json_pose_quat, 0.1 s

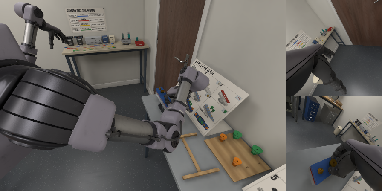R 550 -364 103, 1 0 -100, 31 95 0, 24, tips 15 27 124, 22 66 125, 5 66 125, -11 40 66, -27 38 59. L 593 425 346, 0 0 -100, -100 0 0, 96, tips 15 12 123, 26 -105 124, 5 -106 125, -16 -106 122, -40 -102 103. Base. Camera -51 -409 623, 74 27 -62, 35 -94 1
{"right": {"position": [0.550, -0.364, 0.103], "rotation": [0.003, 0.155, 0.988, 0.000], "gripper": 0.024, "thumb": [0.015, 0.027, 0.124], "index": [0.022, 0.066, 0.125], "middle": [0.005, 0.066, 0.125], "ring": [-0.011, 0.040, 0.066], "little": [-0.027, 0.038, 0.059]}, "left": {"position": [0.593, 0.425, 0.346], "rotation": [0.001, -0.707, 0.707, 0.000], "gripper": 0.096, "thumb": [0.015, 0.012, 0.123], "index": [0.026, -0.105, 0.124], "middle": [0.005, -0.106, 0.125], "ring": [-0.016, -0.106, 0.122], "little": [-0.040, -0.102, 0.103]}, "base": [0.000, 0.000, 0.000]}

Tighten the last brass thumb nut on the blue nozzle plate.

{"right": {"position": [0.549, -0.364, 0.103], "rotation": [-0.001, 0.163, 0.987, -0.001], "gripper": 0.017, "thumb": [0.015, 0.031, 0.124], "index": [0.022, 0.063, 0.125], "middle": [0.005, 0.064, 0.125]}, "left": {"position": [0.592, 0.425, 0.346], "rotation": [0.000, -0.707, 0.707, 0.000]}}
